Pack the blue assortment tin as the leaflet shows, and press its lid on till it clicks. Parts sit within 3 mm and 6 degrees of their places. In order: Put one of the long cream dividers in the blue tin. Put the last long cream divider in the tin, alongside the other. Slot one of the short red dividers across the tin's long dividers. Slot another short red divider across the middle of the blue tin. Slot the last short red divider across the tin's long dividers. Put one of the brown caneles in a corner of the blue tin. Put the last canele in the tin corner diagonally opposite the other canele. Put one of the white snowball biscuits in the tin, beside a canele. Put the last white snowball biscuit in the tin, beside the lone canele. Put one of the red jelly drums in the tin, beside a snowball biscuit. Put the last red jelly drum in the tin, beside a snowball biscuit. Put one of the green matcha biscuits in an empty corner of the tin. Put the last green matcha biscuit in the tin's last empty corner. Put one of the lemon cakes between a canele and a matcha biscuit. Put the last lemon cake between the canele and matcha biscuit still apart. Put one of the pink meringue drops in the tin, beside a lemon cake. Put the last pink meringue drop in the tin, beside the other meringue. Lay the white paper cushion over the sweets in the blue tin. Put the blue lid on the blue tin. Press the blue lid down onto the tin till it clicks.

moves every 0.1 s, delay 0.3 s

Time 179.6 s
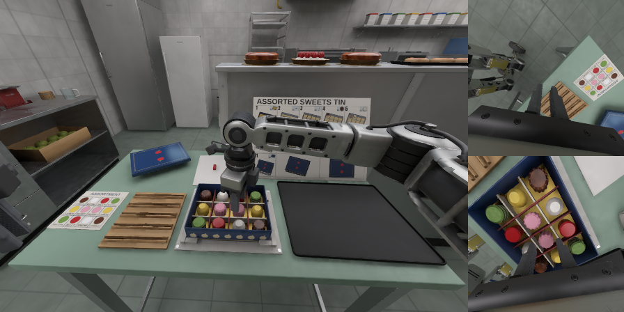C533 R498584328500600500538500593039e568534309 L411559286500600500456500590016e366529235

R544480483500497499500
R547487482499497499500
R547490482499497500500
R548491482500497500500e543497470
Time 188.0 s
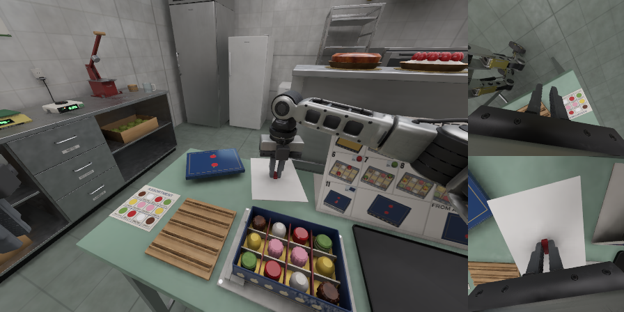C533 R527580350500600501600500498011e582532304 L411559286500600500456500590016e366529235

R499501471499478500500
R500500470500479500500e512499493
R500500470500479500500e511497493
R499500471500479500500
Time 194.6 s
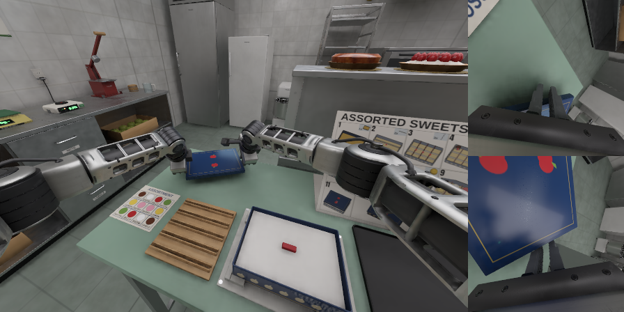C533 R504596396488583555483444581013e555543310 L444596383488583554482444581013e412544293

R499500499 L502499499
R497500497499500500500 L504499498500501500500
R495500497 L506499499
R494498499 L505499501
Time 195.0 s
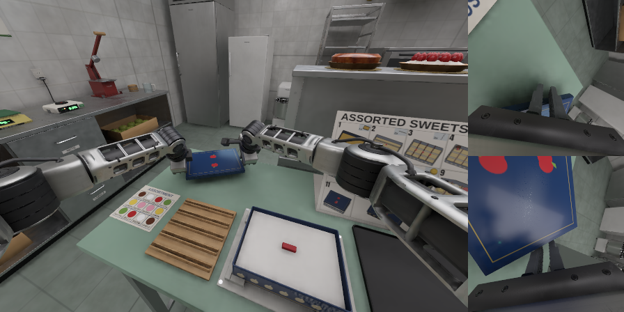C533 R504596396488583555483444581013e555543310 L444596384488583554482444581013e412544293

R494495499 L505495501
R494489498 L505489500
R495477498500499501500 L505476500
R495468496 L506467498e497483500
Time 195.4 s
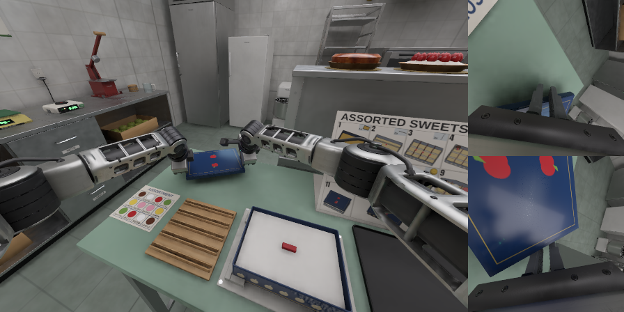C533 R503596396489583555483444581013e555543310 L445596383488583554483444581013e413544293

R499468482500501501500 L508468486500502499500e488481497
R502475466500502501500 L511476473500503499500
R504485454500503501500e537489494 L512485463500504500500
R505493449500504501500 L513492459500505499500
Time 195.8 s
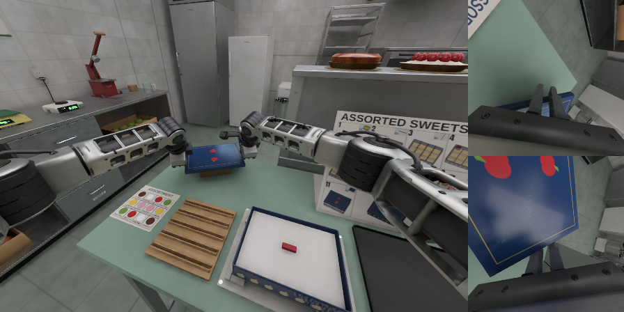C533 R503587395489583555482444581013e556539310 L445587383488583555483444581013e412540293

R505498446499505501500 L514498457500505499500
R505500446499505501500 L514500457500505499500
R506500446499505501500 L514501457500505499500
R506501446499505501500 L515501457500505499500
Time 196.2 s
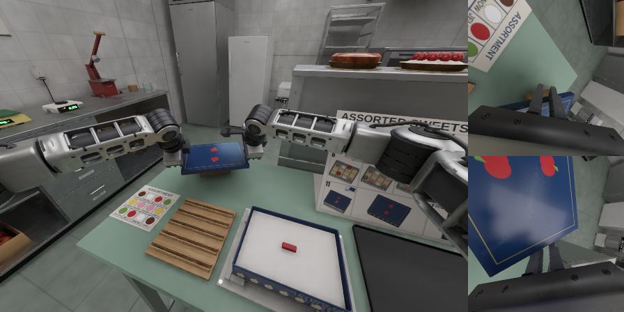C533 R507580378491582556486443581013e572534308 L448580369491583555488444582013e402535288

R506500447499505501500 L515501457499506499500
R506500448499504501500e514497493 L515501458499506499500
R504500453499504501500 L513500462500504499500
R503501461499503501500 L512500467500503499500
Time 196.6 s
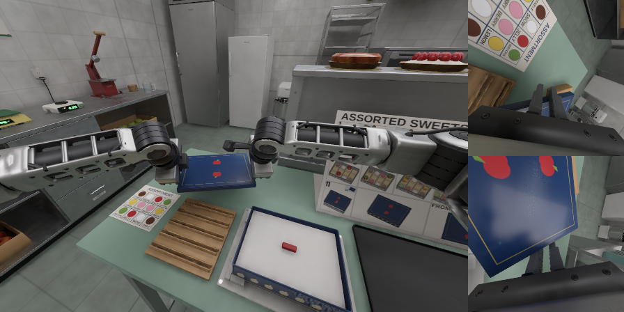C533 R511580356496583556493444582013e583534304 L453580351494583556494444582013e394536283

R501501473 L510501477
R499500483500501501500 L508500485
R497500491 L506500493500501499500
L505500497
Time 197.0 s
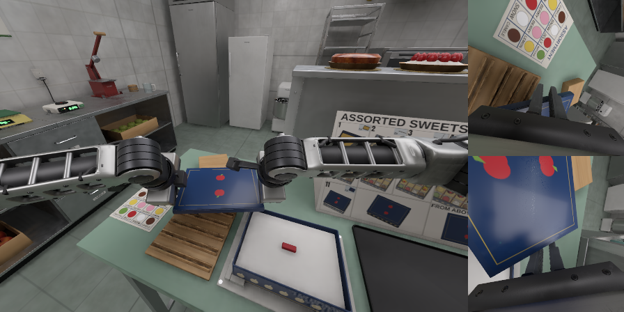C533 R515580337499583556498444583013e588534301 L456580335497583556499444583013e390537279

hold
hold
B499500499
B498500497
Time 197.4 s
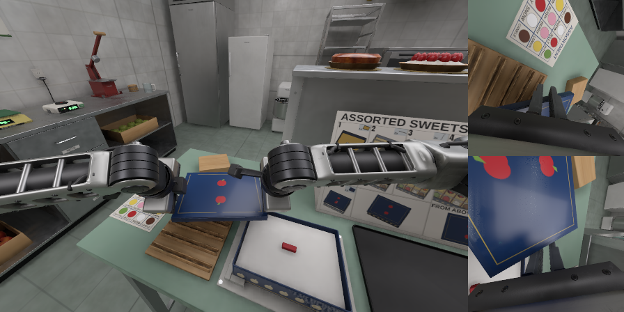C533 R516580332499583556499444583013e589534300 L457580331498583556500444583013e389537279

B498500495
B497500492
B495500490
B494500488
B493500486
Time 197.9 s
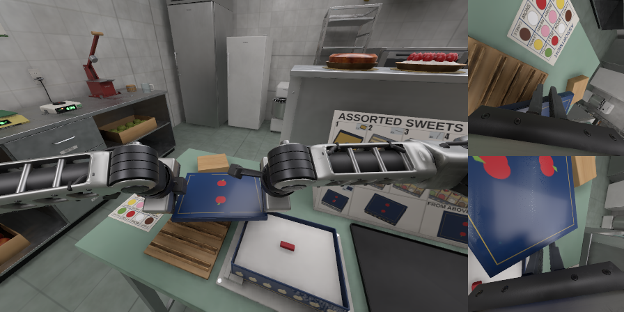C533 R516580332499583556498444583013e588534301 L457580331498583556500444583013e389537279

B493500484
B492500484
B492500484
B492500483
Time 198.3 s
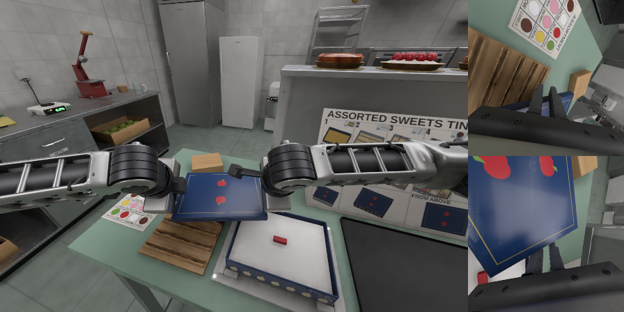C533 R516580332499583556498444583013e588534301 L457580331498583556500444583013e389537279

B492500483
B493500485
B493500487
B494501488
